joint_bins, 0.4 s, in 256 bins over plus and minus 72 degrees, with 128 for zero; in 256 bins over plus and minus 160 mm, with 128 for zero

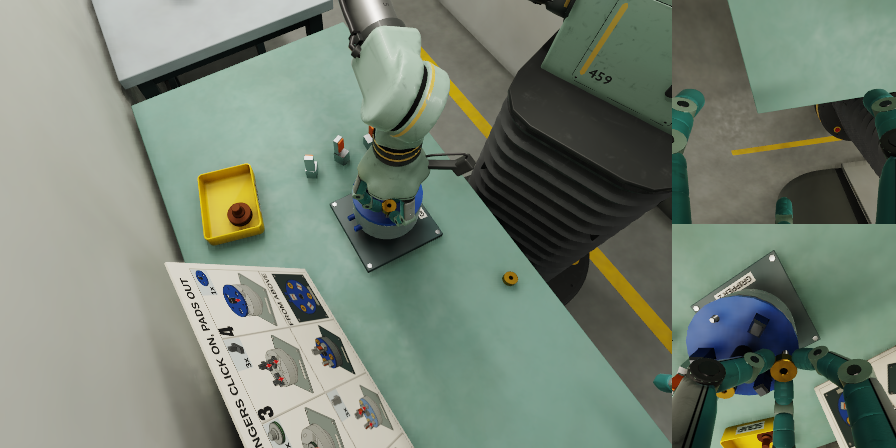R joints 122 32 -119 103 -92 88 -154, 483 -162 141, 0 0 -100, 99 17 0, 19, tips 0 -18 146, 15 8 147, -15 8 146. L joints 121 50 -105 95 -111 120 -86, 486 304 217, 0 0 -100, 0 -100 0, 142, tips 0 82 147, 71 -41 147, -71 -41 147. Torso joints 280. Base. Camera 731 3 689, -28 -34 -90, -68 73 -6

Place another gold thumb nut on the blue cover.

127 128 128 128 127 127 129 7 128 128 128 128 128 128 128 128 128 128 128 128 128 128 128 128 255 128 128 128 128 128 128 128 128 128 128 128 128 128
